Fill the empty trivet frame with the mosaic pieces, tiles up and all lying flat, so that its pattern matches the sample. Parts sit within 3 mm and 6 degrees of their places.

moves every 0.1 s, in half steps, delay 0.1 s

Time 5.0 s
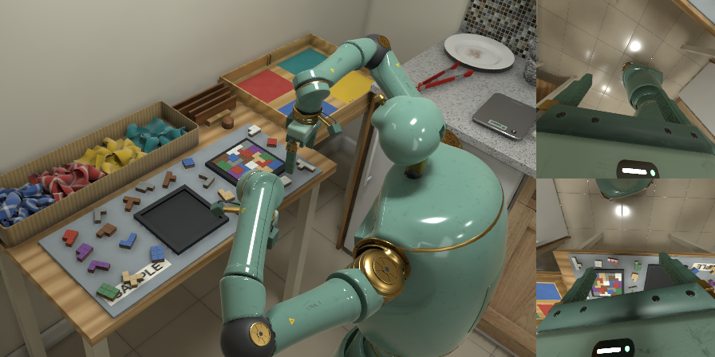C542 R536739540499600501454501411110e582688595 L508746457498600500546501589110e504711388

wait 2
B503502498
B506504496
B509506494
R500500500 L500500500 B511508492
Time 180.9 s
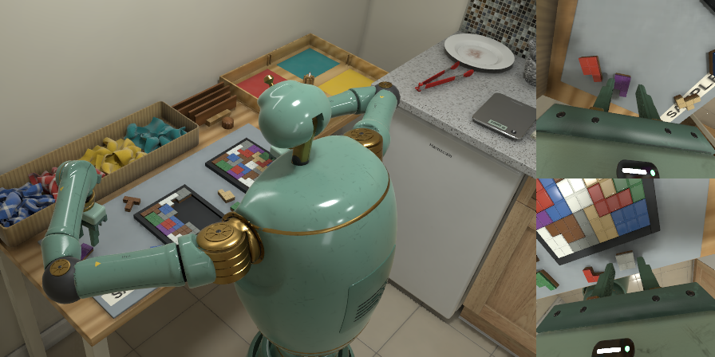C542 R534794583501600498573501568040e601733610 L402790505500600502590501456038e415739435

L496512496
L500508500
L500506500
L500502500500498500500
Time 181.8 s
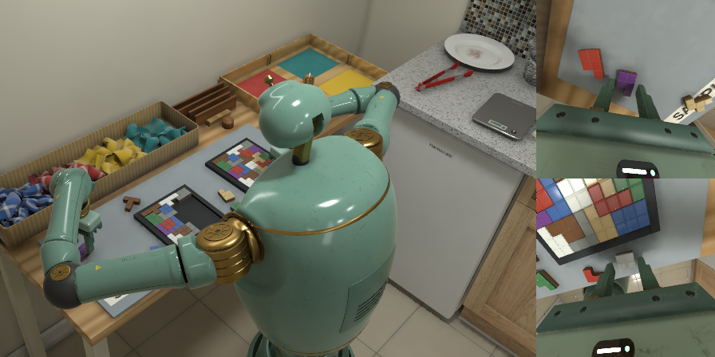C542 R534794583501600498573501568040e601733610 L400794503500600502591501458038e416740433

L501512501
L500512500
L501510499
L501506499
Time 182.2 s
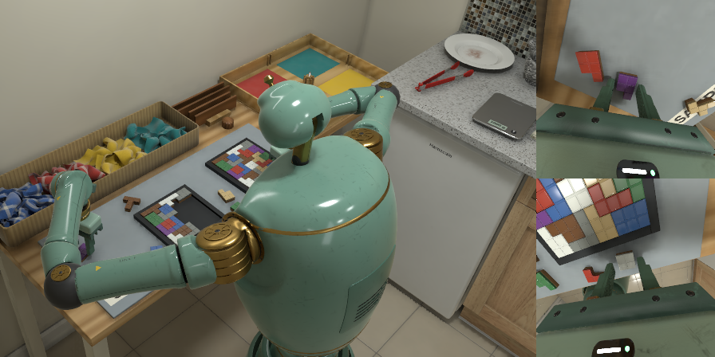C542 R534794583501600498573501568040e601733610 L400796504500600502591501458038e416741434

L501502499
hold
hold
L500500500500500500497
L500500500500500500497
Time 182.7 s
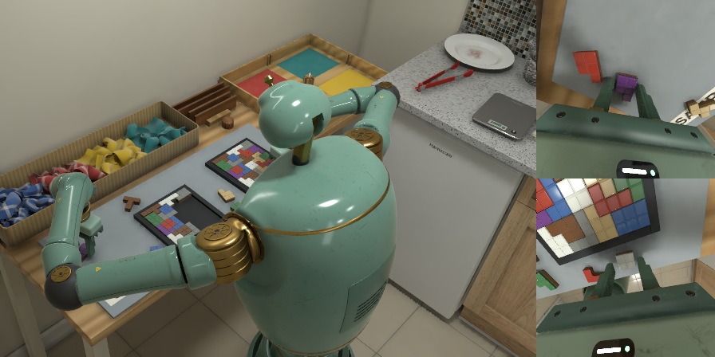C542 R534794583501600498573501568040e601733610 L400797504500600502591501458038e416742434

hold
L501498499500500500497
hold
L500498500500500500497
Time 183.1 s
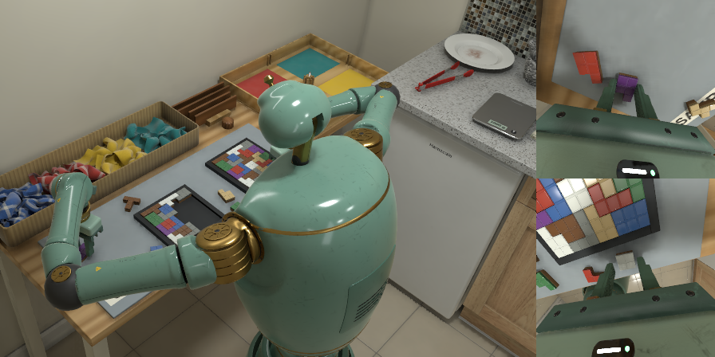C542 R534794583501600498573501568040e601733610 L400797504500600502591501458032e416742434

hold
L500498500500500500497
hold
L501500499500500500497
L501500499500500500497
L501500499500500500497
L500498500500500500497
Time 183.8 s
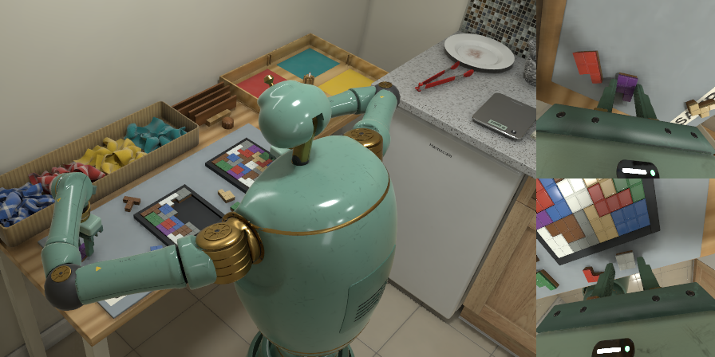C542 R534794583501600498573501568040e601733610 L400797504500600501591501458031e416742434

L500498500500500500497
L500498500501500501497
L501500499501500501497
hold
L500498500500500500497
L500492500499500499497
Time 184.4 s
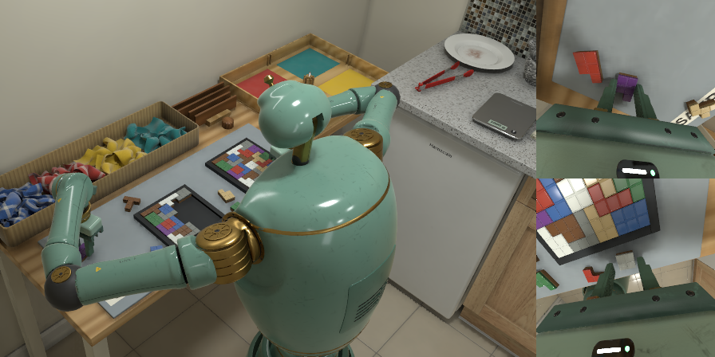C542 R534794583501600498573501568040e601733610 L400797504499600502591502458031e416742433

L503484500
L503476500500500500497
L503472500500500500497
L509472508500494500500
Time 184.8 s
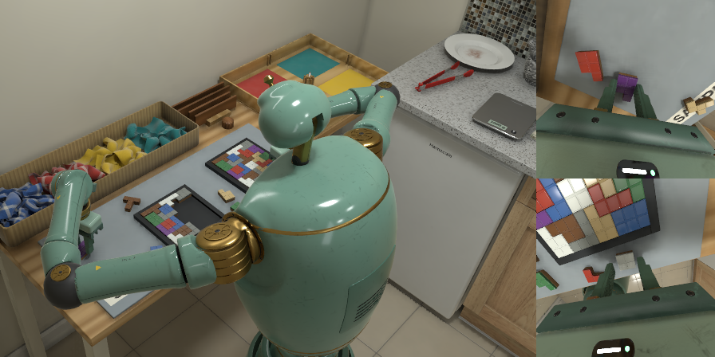C542 R534794583501600498573501568040e601733610 L400794504500600502591501458031e416741434

L523476517500488500500
L538478530500480500500
L550480538500474500500
L557486546500468500500
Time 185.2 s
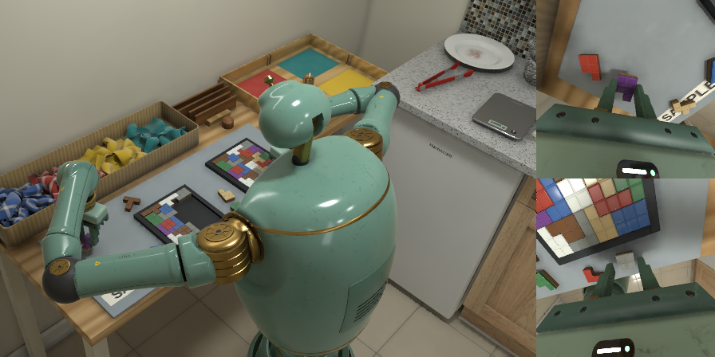C542 R534794583501600498573501568040e601733610 L404789507499600502594501466031e415738436

L562492549500464500500
L566496553500464500500
L568498552500464500500
L569498551501464499500
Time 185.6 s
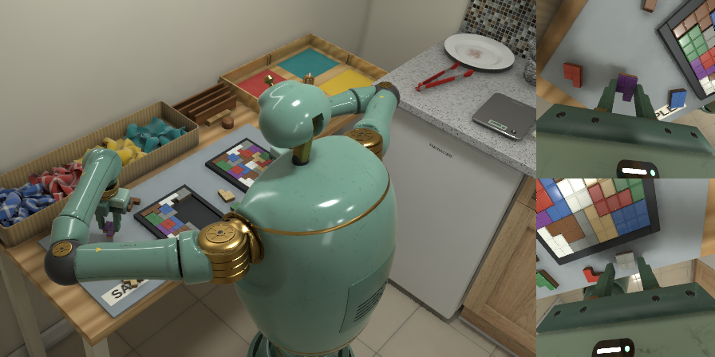C542 R534794583501600498573501568040e601733610 L417788517498600501599502490031e414736446

L568498549501464499500
L565500549501462499500
L565500549500462500500
L565500549500464500500
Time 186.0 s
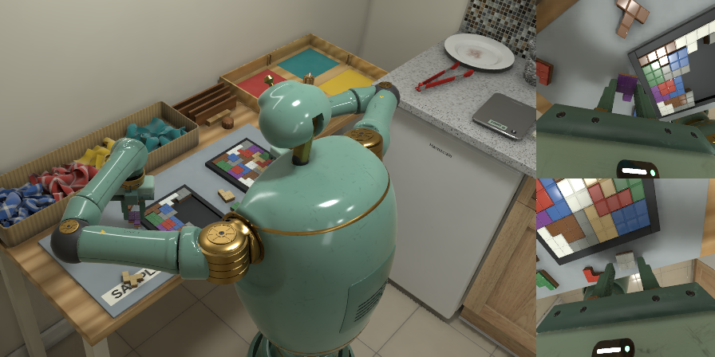C542 R534794583501600498573501568040e601733610 L432788528498600501599502516031e414734459

L567498550500464500500
L569498553501464499500
L571496555501464499500e524492572
L568500555501464499500
